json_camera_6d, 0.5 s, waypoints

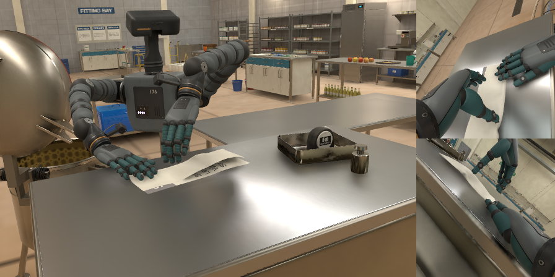R -197 129 983, 34 94 1, 68 -23 -70, 30, tips 56 104 75, 27 143 97, 5 154 102, -18 144 98, -40 123 86. L -77 32 936, 4 96 26, 35 -26 90, 90, tips 15 6 125, 21 -99 126, 4 -99 126, -13 -100 121, -28 -99 105. Camera 1509, -4 -96 -28
{"right": {"position": [-0.197, 0.129, 0.983], "rotation": [0.653, -0.245, 0.717, 0.677, -0.234, -0.697], "gripper": 0.030, "thumb": [0.056, 0.104, 0.075], "index": [0.027, 0.143, 0.097], "middle": [0.005, 0.154, 0.102], "ring": [-0.018, 0.144, 0.098], "little": [-0.040, 0.123, 0.086]}, "left": {"position": [-0.077, 0.032, 0.936], "rotation": [-0.934, -0.058, 0.352, 0.355, -0.258, 0.899], "gripper": 0.090, "thumb": [0.015, 0.006, 0.125], "index": [0.021, -0.099, 0.126], "middle": [0.004, -0.099, 0.126], "ring": [-0.013, -0.100, 0.121], "little": [-0.028, -0.099, 0.105]}}

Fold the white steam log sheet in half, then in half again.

{"right": {"position": [-0.196, 0.132, 0.986], "rotation": [0.650, -0.247, 0.718, 0.689, -0.208, -0.695], "gripper": 0.027, "thumb": [0.054, 0.104, 0.075], "index": [0.027, 0.141, 0.100], "middle": [0.004, 0.149, 0.106], "ring": [-0.017, 0.144, 0.098], "little": [-0.040, 0.123, 0.085]}, "left": {"position": [-0.086, 0.070, 0.919], "rotation": [-0.976, -0.026, 0.214, 0.213, -0.263, 0.941], "gripper": 0.090, "thumb": [0.015, 0.006, 0.125], "index": [0.021, -0.099, 0.126], "middle": [0.004, -0.099, 0.126], "ring": [-0.013, -0.099, 0.121], "little": [-0.028, -0.100, 0.105]}}
